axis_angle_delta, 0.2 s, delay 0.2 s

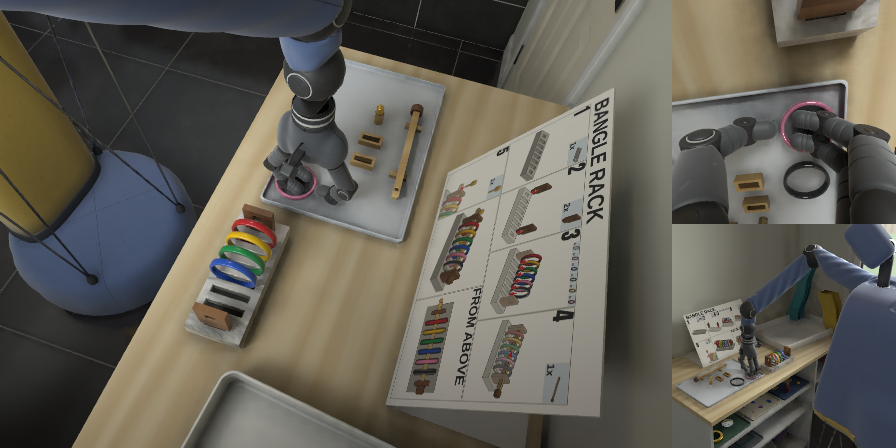R 735 -48 11, 0 0 -100, -99 14 0, 15, tips 0 -19 159, 15 18 160, -15 18 160. Base. Camera 900 -469 678, -13 48 -86, 93 36 6

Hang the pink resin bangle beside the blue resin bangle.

position: -0.1 0.0 -0.3; gripper: 1.3; thumb: 0.0 0.3 0.0; index: 0.0 -0.2 0.0; middle: 0.0 -0.3 0.0
base: 0.0 0.0 0.0
